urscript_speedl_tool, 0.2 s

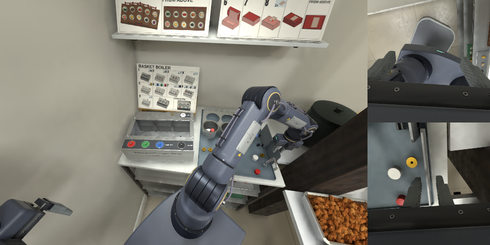R 527 656 377, 0 100 0, 99 -1 -16, 24. L -312 383 -3, 0 100 0, 40 0 92, 110. Base. Head -47 48. Camera 765, 0 74 67, 100 0 0

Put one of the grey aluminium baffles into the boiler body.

speedl(in_tool([0.003, -0.002, -0.003, 0.01, -0.01, 0.00]), a=5) # right
rq_move(255) # right
speedl(in_tool([0.000, 0.000, 0.000, 0.00, 0.00, 0.00]), a=5) # left
rq_move(0) # left
set_base([0.000, 0.000, 0.00])
set_head([0.00, 0.00])
